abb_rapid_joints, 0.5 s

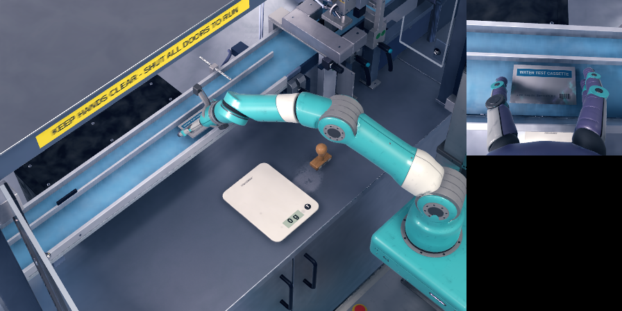R joints 67 51 60 -41 36 121, 261 -624 190, 0 -69 -72, -100 -6 6, 106, tips 0 -64 122, 10 62 123, -10 62 123. Torso joints 508. Camera 1072 483 1731, -40 -48 -78, -73 69 -5
MoveAbsJ [66.7,51.4,60.1,-41.2,35.8,121.3], vmax, fine, tool0;
g_MoveTo 105.9;
Set_thumb [0.0,-63.5,122.3];
Set_index [9.7,62.5,123.2];
Set_middle [-9.7,62.5,123.2];
Set_torso [507.8];

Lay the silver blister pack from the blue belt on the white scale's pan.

MoveAbsJ [66.7,52.0,60.3,-41.7,34.9,122.4], vmax, fine, tool0;
g_MoveTo 92.9;
Set_thumb [0.0,-51.5,122.3];
Set_index [9.7,50.5,123.3];
Set_middle [-9.7,50.5,123.3];
